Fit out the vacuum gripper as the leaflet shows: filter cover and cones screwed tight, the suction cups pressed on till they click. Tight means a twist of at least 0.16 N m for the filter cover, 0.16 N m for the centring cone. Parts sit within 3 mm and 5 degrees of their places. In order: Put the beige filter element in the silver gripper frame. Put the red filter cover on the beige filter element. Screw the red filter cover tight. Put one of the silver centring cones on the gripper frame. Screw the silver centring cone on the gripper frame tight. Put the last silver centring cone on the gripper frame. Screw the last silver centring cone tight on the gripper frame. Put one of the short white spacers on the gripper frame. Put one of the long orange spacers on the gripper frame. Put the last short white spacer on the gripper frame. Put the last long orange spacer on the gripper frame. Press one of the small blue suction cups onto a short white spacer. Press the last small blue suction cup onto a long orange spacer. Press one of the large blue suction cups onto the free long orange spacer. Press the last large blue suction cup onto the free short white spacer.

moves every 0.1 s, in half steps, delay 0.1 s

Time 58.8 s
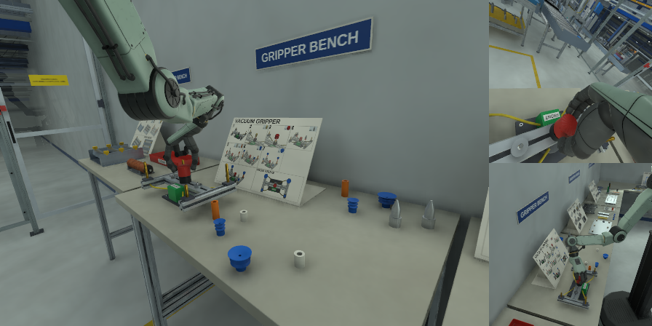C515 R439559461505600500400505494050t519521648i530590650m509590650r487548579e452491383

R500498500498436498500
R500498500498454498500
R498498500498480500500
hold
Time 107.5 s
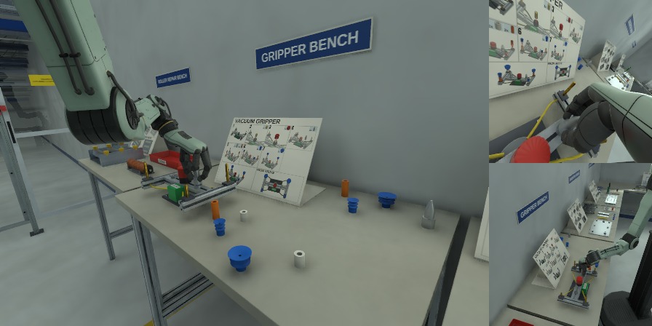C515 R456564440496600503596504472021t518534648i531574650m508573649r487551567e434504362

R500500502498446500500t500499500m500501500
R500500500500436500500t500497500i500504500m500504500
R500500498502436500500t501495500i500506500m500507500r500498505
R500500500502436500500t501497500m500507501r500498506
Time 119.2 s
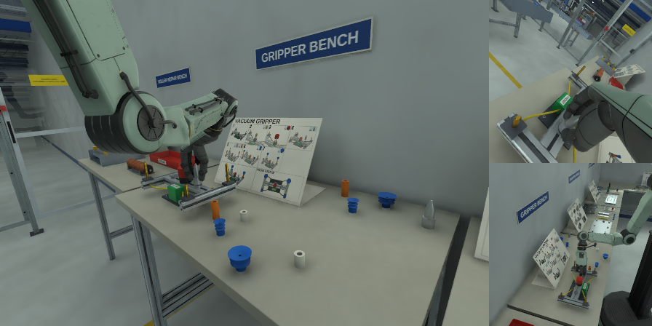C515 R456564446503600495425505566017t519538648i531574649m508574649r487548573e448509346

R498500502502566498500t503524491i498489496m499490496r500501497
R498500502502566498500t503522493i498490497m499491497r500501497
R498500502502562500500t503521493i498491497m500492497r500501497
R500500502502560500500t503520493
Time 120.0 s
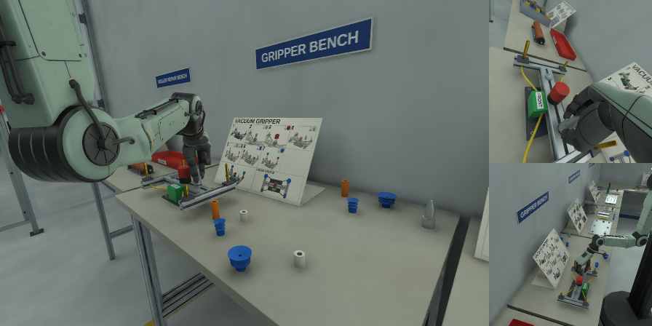C515 R457564444498600495509505599017t519538648i531574649m507574649r487552568e440511329

R500500502500554498500
R500500502500556498500
R500500502500556500500
R502500502500558500500
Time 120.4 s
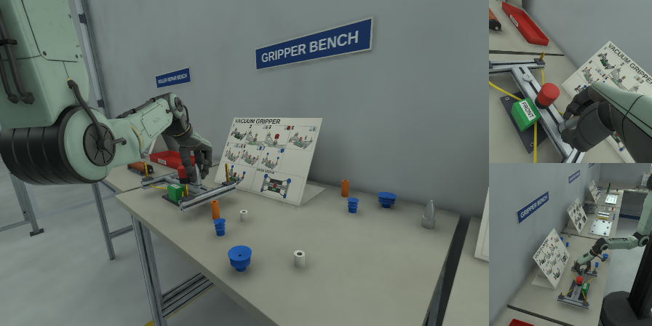C515 R457564443496600496549505587018t519538648i531574649m507574649r487551567e439511330

R502500502500562498500
R502500502500564498500
R502500502498564500500
R504500502498564500500
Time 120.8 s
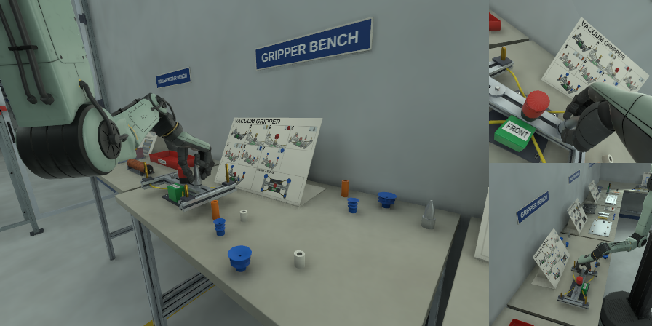C515 R457564442495600499584505555018t519538648i531574649m507574649r487551567e438510339

R504500502498564498500
R502500500498566498500
R504500500498566500500
R504500500498564500500
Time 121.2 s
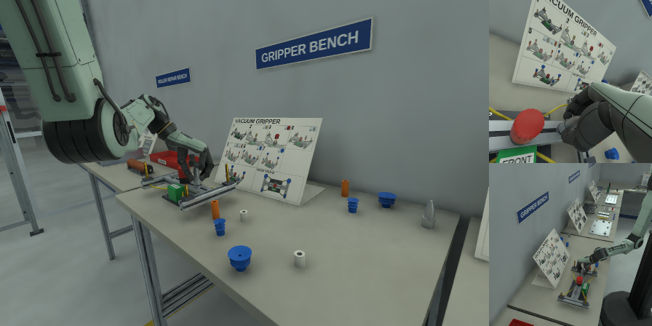C515 R456564441496600502600504508018t519537648i531574649m507574648r487551567e435507353

R504500500498562500500
R504500500498542500500
R504500500498518500500
Rt505521493
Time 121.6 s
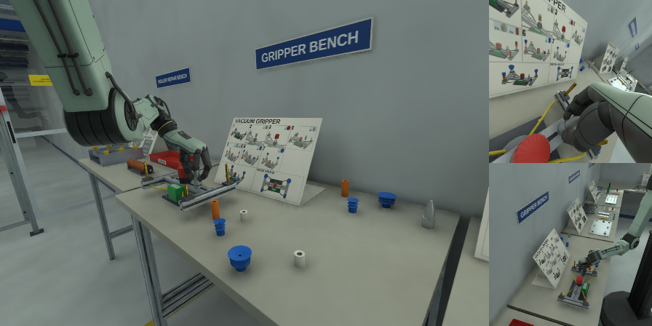C515 R455564441497600503595504470017t518537648i531574649m507574649r487551567e434504363

hold
Rt504518495i498493498m500494498
Rt501507498i499497499m500498499
R504500500498498502500t499500500i501500500m500501500
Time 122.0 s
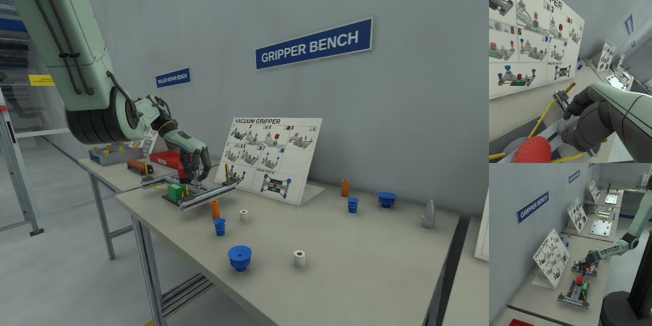C515 R455564441497600503595504470018t518537648i531574649m507574649r487551567e434503363

Rt499500500i500501500
R502500500498496500500t500500499i500501500m500501500
R502500498500476500500t500500499i500502500m500501500
R500502498500450500500t500499500i500503500m500503500
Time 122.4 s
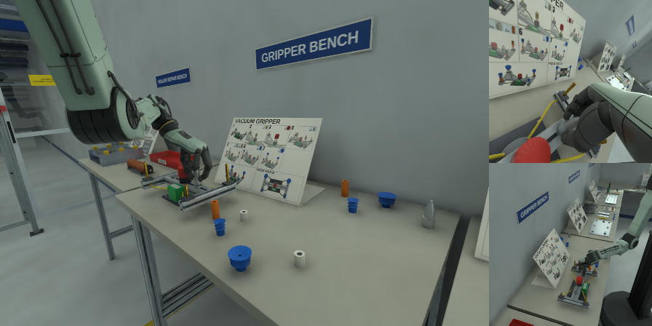C515 R456564441496600502596504474022t518534648i531575649m507575649r487551567e434504361

R500500496500436500500t500498500i500503500m500504500
R500500496500434500500m500503500
R500502498500434500500m500501500
R500502500500434500500t501499500i500501500m500501500r500498505
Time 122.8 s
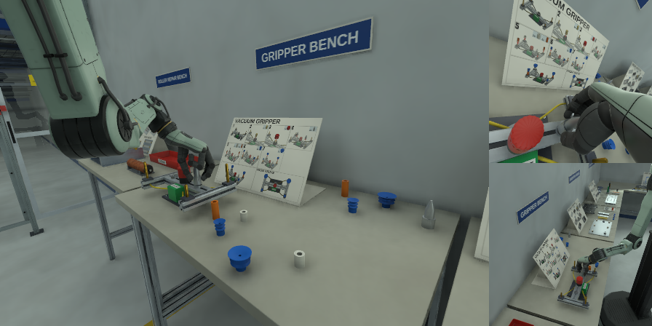C515 R457564441495600500598505521028t518532648i531578649m507579649r487551567e436509346

R500502502500434500500i500502501m501502501r500498506
R500500502502434502500r500499506
R500500500502436502500r500499507
R500500498502436500500i500501500r500499506
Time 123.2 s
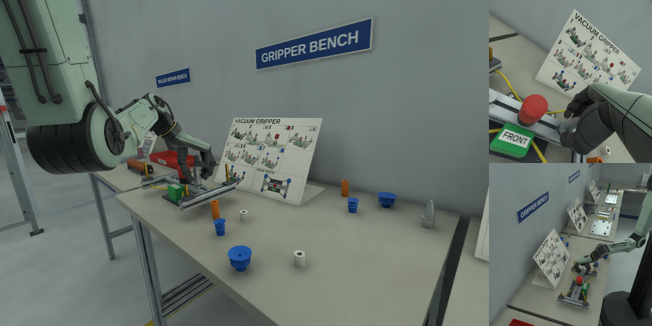C515 R458564443496600497576505565030t519532648i531580650m508580650r487550573e439511334

R500500498502438500500r500499505
R500500500500444502500t501500501
R500500500500446502500
R500500500502446500500
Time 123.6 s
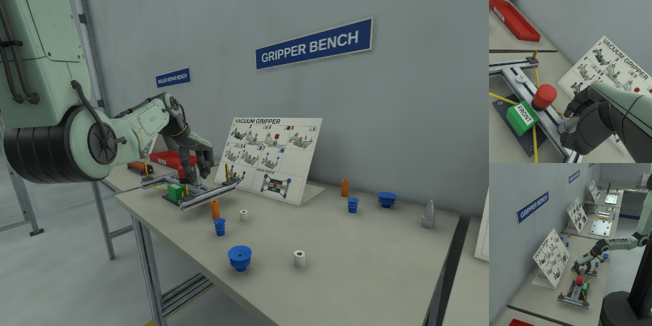C515 R458564444497600495539506592031t519531649i531581650m508581650r487548579e440511329

R500500500502446500500
R500500500500446502500
R500500500500446502500
R500500500500444500500
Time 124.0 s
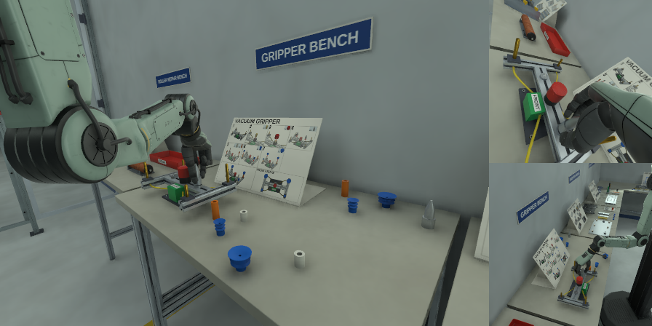C515 R457564445499600495498505600031t520531649i531581650m508581650r487548579e441511331

R500500500500440500500
R502498500500438502500
R502500500498438502500
R500500500498436500500
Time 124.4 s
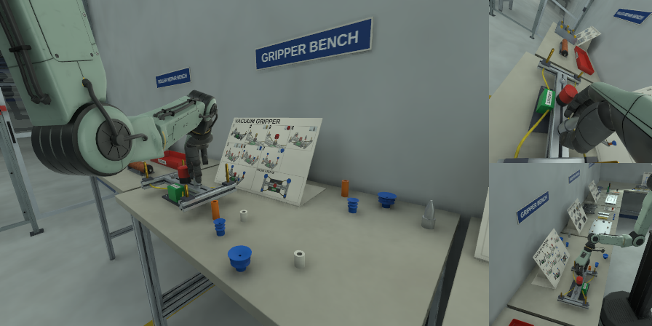C515 R456564446502600496454505588030t520531649i531581650m508581650r487548579e445510339

R500500500498434500500
R500500500498434500500
R500500500498436500500
R500500498498436500500
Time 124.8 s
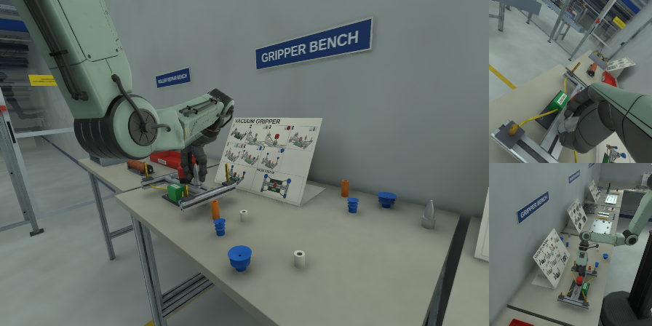C515 R455564446504600497417505555031t520531649i531581650m508581650r487548579e451507353

R500498498496434500500
R502498498496448500500
R500500500498474500500
hold
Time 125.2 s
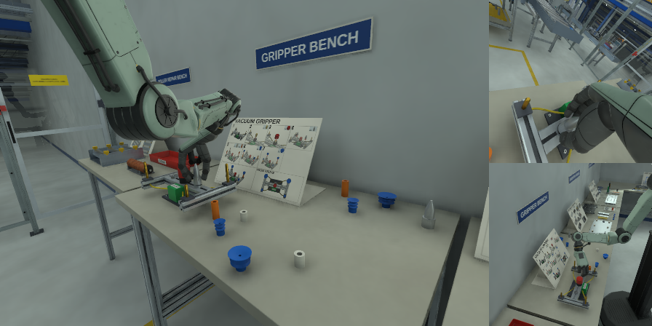C515 R454564446505600498401505516031t520531649i531581650m508581650r487548579e454502363

R500498498498500500500
hold
Rt500504500i499496500m500497500
Rt500506500i499495500m500495500
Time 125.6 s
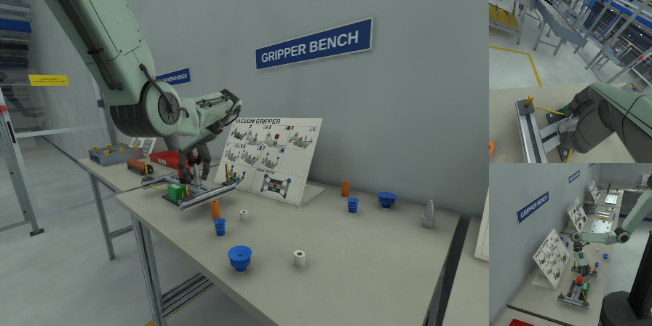C515 R454564446505600498401505515030t520532649i531581650m508581650r487548579e455502363

Rt500506500i500494500
R500500500500502500500t500502499i500499500m499500500
Rt500507498i500498499m500499499r500500499
R498502500500502500500t501515496i499494498m500495498r500500497
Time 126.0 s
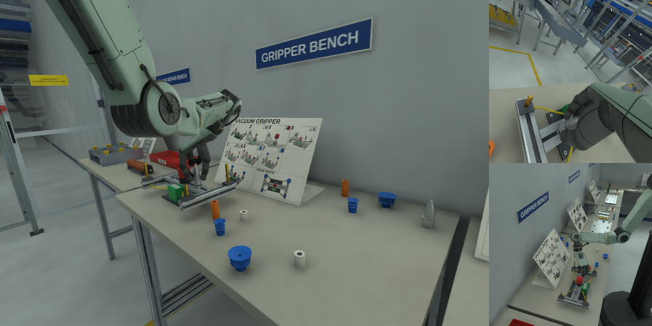C515 R454564446505600498401505516022t520535649i531576650m508577650r487548579e455502363

R498502500500514500500t502523493i499490497m500491497r500500496
R498500500500540500500t503527490i498489496m499490495
R498500502500560500500i498489497m499489496r500500497
R498500502502566500500t503524492r500500497
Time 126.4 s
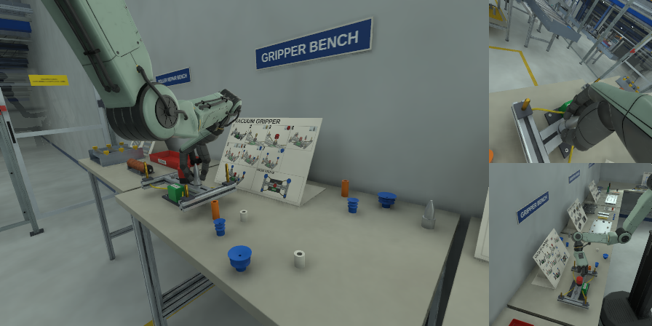C515 R455564446504600496407505536018t520538648i531574649m508575649r487548576e452505356

R498500502502566500500m500490497r500500497
R498500502502566500500t502523493i499490497m500491497r500501497
R498500502502566498500t502521493i499492497m500493497r500501497
R498500502502566498500t502518495i499493498m500494498r500501497
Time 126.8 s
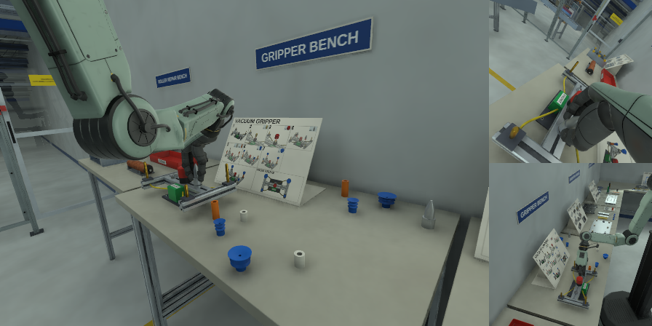C515 R456564446502600495436505576018t520538649i531574650m508575649r487549572e446510342

R498500502502564500500t501516495i499494498m500495498r500501497
R500500502502562500500t501515495i499495498
R500502502502560500500t501514496m500495498r500501498
R500500504502556498500i499495499r499502499
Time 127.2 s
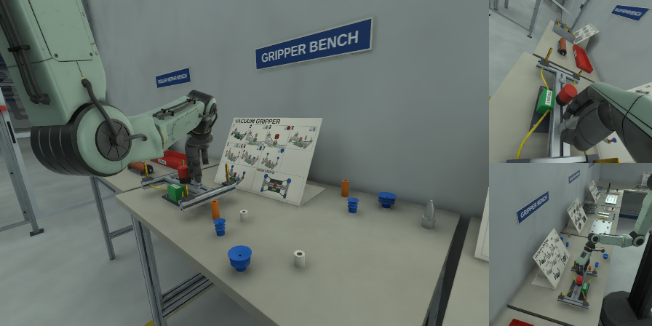C515 R457564445499600495484505599018t519537648i531574649m508575649r487550568e441511332

R500500504500554498500t502518495i499494499m500494498
R500500504500556500500t502519494i498493498m499493497
R502500502502556500500
R502500502502554498500t502518495i499494498m500494498
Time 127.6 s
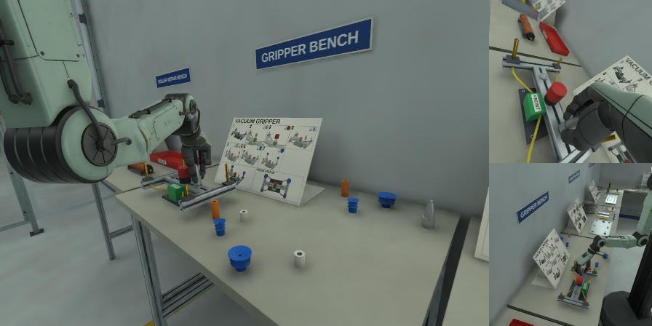C515 R457564444497600495521506598018t519537648i531574650m508575649r486552567e440511328

R502500502500556498500
R504500502500558498500
R504500502500560500500
R504502502500562500500
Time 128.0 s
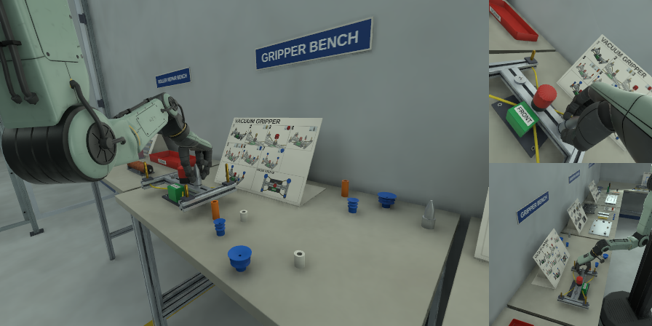C515 R457564443496600497560505580018t520537649i531574650m508575649r486552567e439511332

R502502502498564498500t502516495
R502502502498564498500i498495498m499495498
R504502502498564500500t502515496
R502500500498566500500
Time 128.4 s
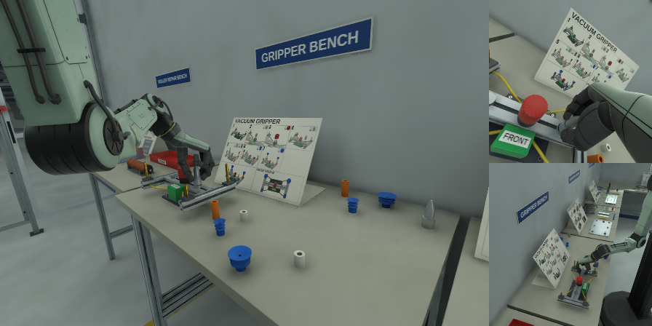C515 R457564442495600500590505542018t520537649i531574649m508575649r486552567e437510343

R502500500498566498500t502518495i499494498m500494498
R504502500498566498500t502519494i499492498
R504500500498566500500m500493497
R504500500498562500500
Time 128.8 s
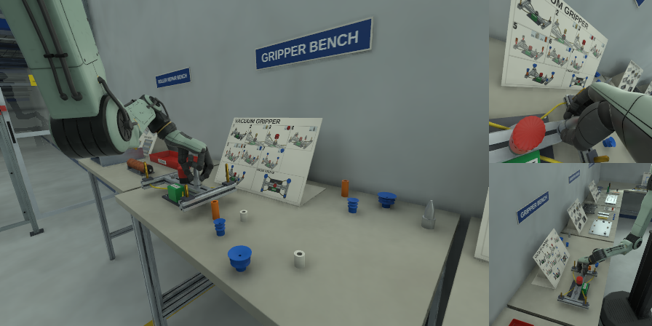C515 R456564441496600503599505487018t520537649i531574649m508575649r486552567e435506358

R504500500498538500500
R502500498t502518495i499493498m500494498
R502500498498502500500
hold
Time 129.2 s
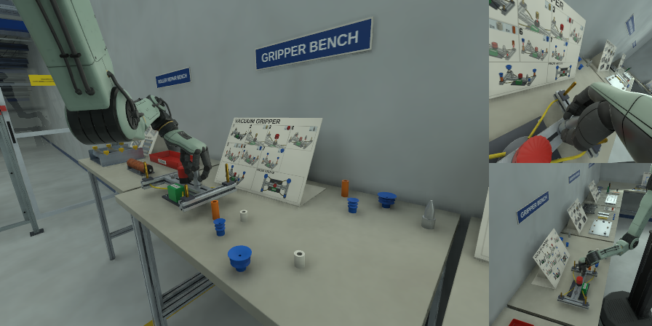C515 R455564441496600503596505471018t520537649i531574650m508575649r486552567e434503363

Rt502517495i499494498m500494498
Rt501512497i499496499m500496499
Rt500504499i500499499m500498499
R502502498t500499500i500501500m500500499
R502502498500498500500m500501500
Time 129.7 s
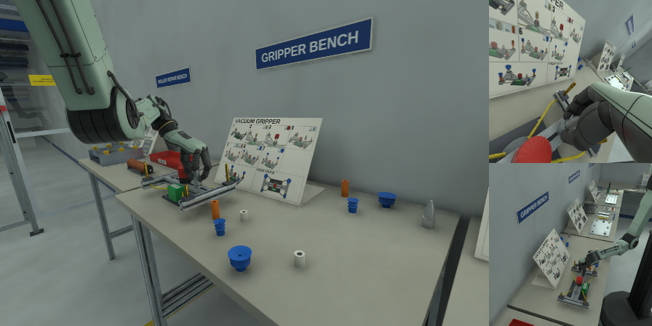C515 R456564441496600503595504471020t520536649i531575649m508575649r486552567e434503363

R502502498500494500500i500501500
R502500498500472500500t500500499i500501500m500502500
R502500500500446500500t500498500i500503500m500503500
R502500498500436500500t500496499i500505500m500505500r500498503
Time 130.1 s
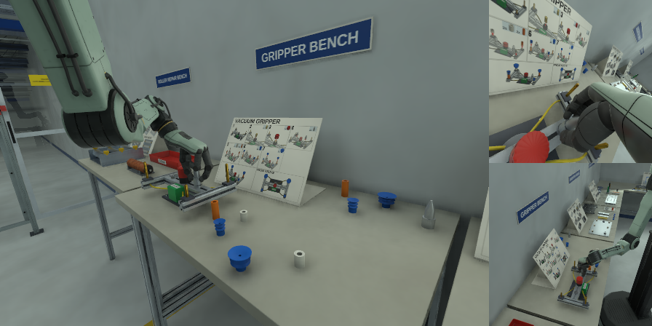C515 R456564441496600501600504492024t520534649i531576649m508577649r486552567e435506357

R500498498500434500500t499496500r501497507
R500498500500434500500t500498500r501497508
R500500500500434500500r500499507
R500502500502436502500t500501500r500500505
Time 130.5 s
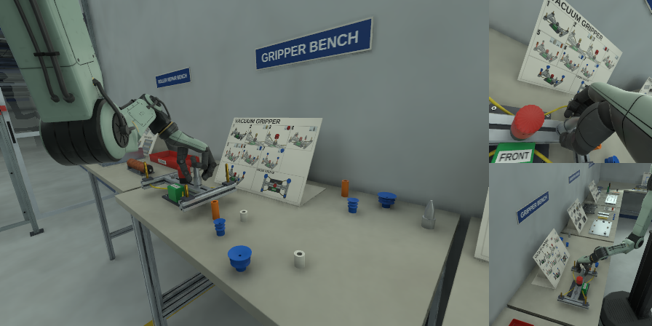C515 R457564442496600498591505541032t519530649i531580649m508581649r487549576e437510343

R500500500502436502500r500500504
R500498500502436500500i500501500
R500500500502436500500
R500500500502440502500
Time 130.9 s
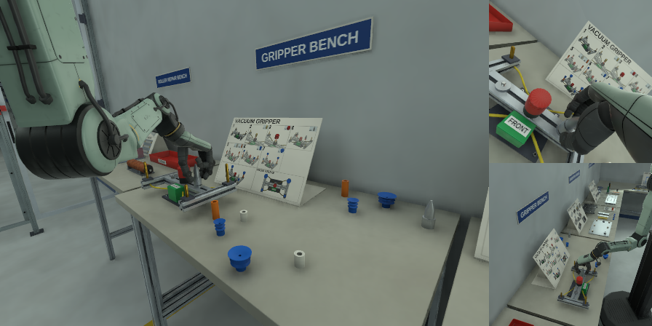C515 R458564443496600496561505579031t520531648i531581649m508581649r487549580e439511332

R500500500502442502500
R500500500502444500500
R500500500502446500500
R500498502500446502500
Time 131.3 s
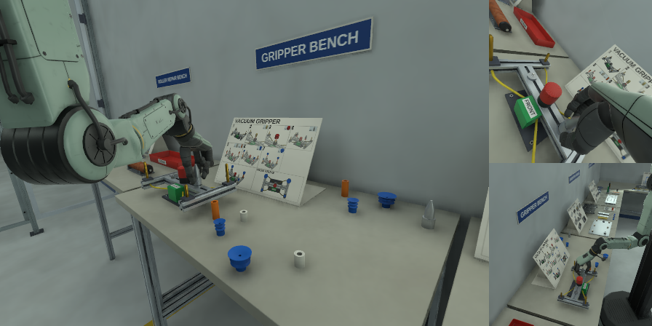C515 R457564444498600495522505597031t520531648i531581649m508581649r487549580e440511328

R500498502500446502500
R500500502500446500500
R500502500500444500500
R502500500500442502500
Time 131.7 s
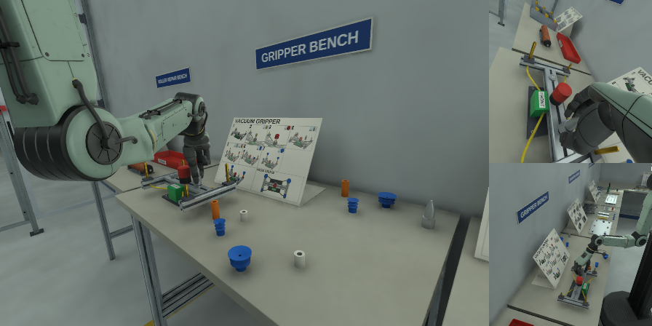C515 R457564445501600495479505598031t520531648i531581649m508581649r487549580e442511333

R502498500500440502500
R500500500500438500500
R500500500498436500500
R500500500498436502500
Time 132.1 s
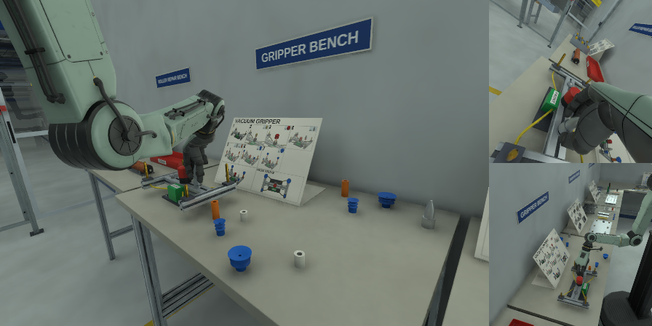C515 R456564446503600496436505577031t520531648i531581649m508581649r487549580e446509343

R500500500498436502500
R500500498498436500500
R502500500498436500500
R502500500498436500500
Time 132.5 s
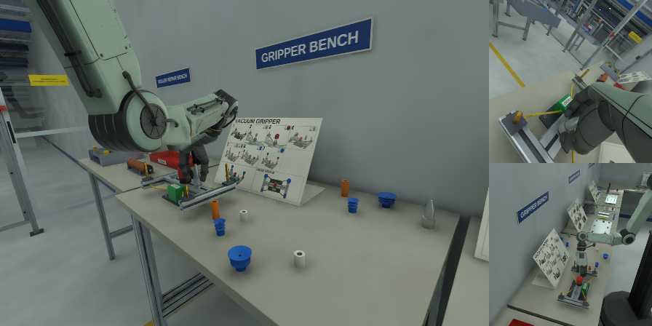C515 R454564446504600498405505532031t520531648i531581649m508581649r487549580e452505356

R500498500498452500500
R500498500496478500500
R500500498
hold
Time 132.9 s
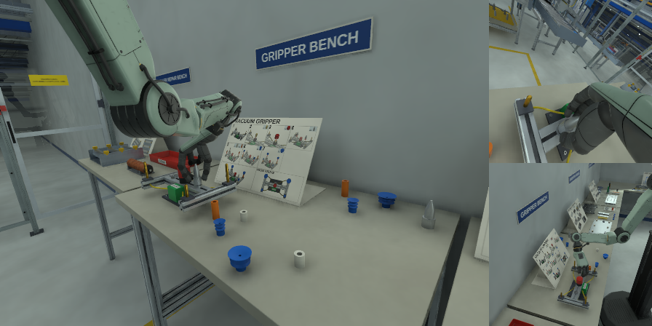C515 R454564446504600498401505516031t520531648i531581649m508581649r487549580e455502364

Ri500501500m500501500
Rt500503500i500498500m500497500
Rt500504500i500497500
R500500500500502500500t500504500m500496500
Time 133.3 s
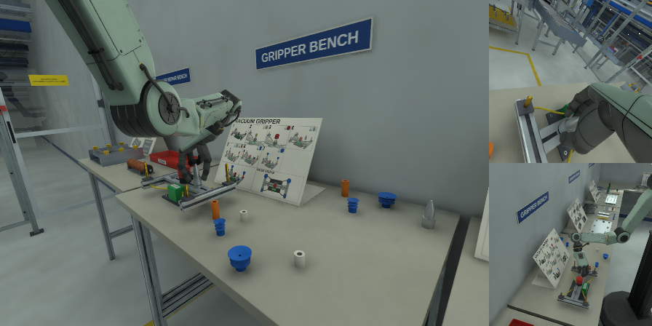C515 R454564446504600497401505516027t520533648i531580649m508579649r487549580e455502364

Rt500504500i500497500m500496500
Rt500499500i500497500m500496500
R498500500500502500500i500496501
R498500500500520500500
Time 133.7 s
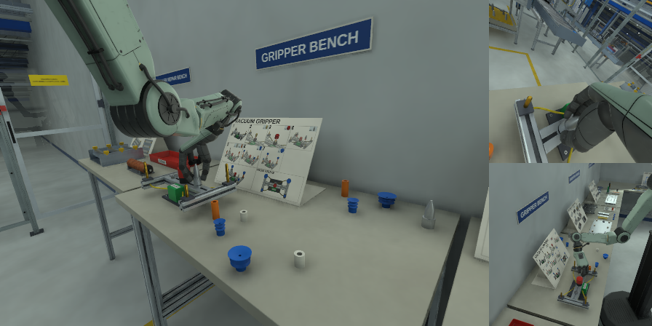C515 R454564446504600497402505520024t519533649i531576650m508575649r487549580e455502363

R500500500500546498500t501513497i499497499m500496499r500500498
R500500500502560498500t502524494i498492497m500491497r500500496
R500500498502564500500t503529491i498489496m499488495
R498498498502566500500t504529490i498488496m499488495r500500496
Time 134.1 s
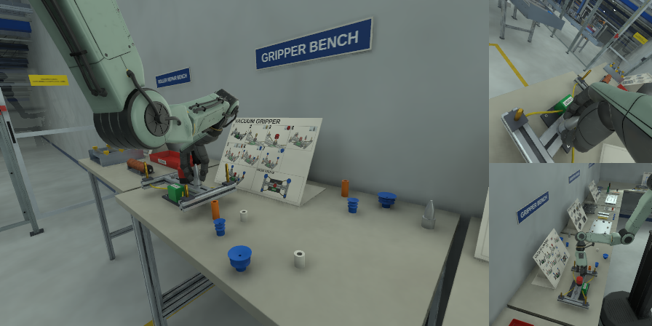C515 R455564446504600495417506556018t518537648i530574650m508573649r487549576e450507351

R498500500502566500500i498487496m499487495r500500497
R496500500502564500500t504524492i498489496m500489495r500500497
R498498500502564500500t504521494i499490497m500491496r500501497
R498500500500564500500t504519495i499492498m500492497r500501497
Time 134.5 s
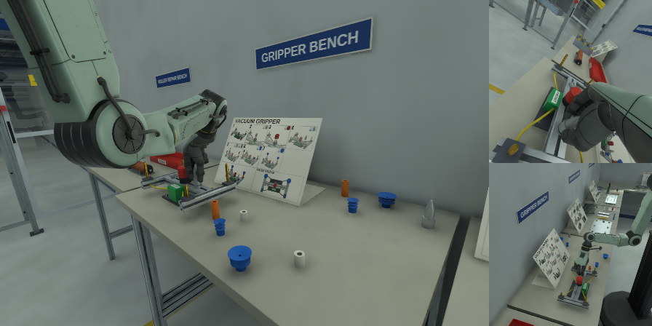C515 R456564446501600495454505589017t518537648i531574650m507573649r487549572e444510338

R498500502500562500500t504516495i499494498m500493497r500501497
R498500502502558500500t503513497i499496499m500495498r500501497
R498500502502556498500t503511497m500496498
R498500502502554498500r500501498
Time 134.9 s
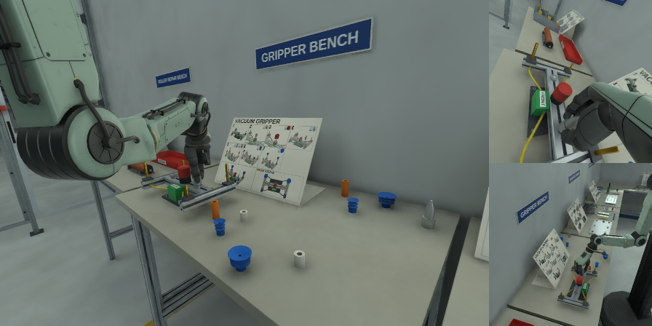C515 R457564445498600494498506600018t519537649i531575650m507573649r487550569e441511330

R498500502502554498500t503510497r500501499
R498500502500554500500
R498500502500556500500t503511497
R498500502500556498500t503514497i499494498m500494498
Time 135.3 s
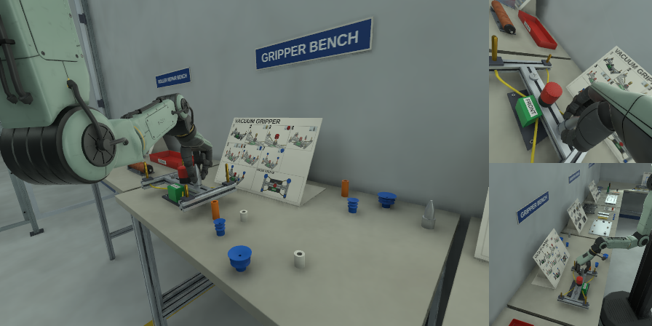C515 R458564444496600496539506592018t519537648i531574650m507573649r487551568e439511329

R498500502500556498500t503516496i499493498m500493498
R500500502500560498500
R500500502500562498500t503514496i499494498m500494497
R500500502500564500500t503513496i498495498
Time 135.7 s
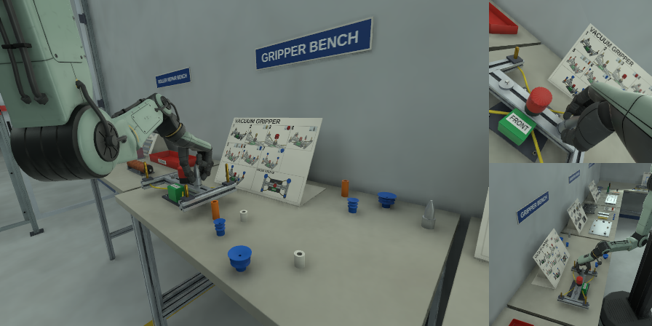C515 R458564442496600498575505566018t519537649i531574650m508573649r487551568e439511334

R500500502500564500500t503512497m500495498
R500500502498566498500
R500500502498566498500t503515496i499493498m500494498
R500500504498566500500t503517495m500493497
